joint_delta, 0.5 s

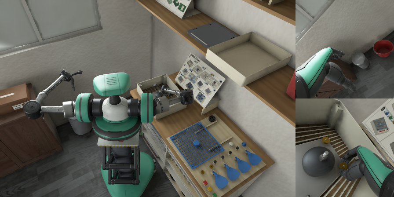R joints 86 68 -114 102 35 -56 98, 496 -385 811, 1 1 -100, 81 -59 0, 18, tips 15 31 124, 24 63 125, 6 65 125, -9 40 64, -22 39 58. L joints 65 113 -49 136 77 -69 58, 365 404 1096, 0 0 -100, -91 -42 0, 96, tips 15 12 123, 21 -106 124, 4 -106 125, -13 -107 122, -28 -104 102. Torso joints 289. Base. Camera -839 -221 2271, 67 1 -74, 1 -100 -1

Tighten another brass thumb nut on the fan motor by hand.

R433304617285728137917484t504528489i498487495m499486494r499500495l501500496 L499500498501498502501500 T501 B500500500
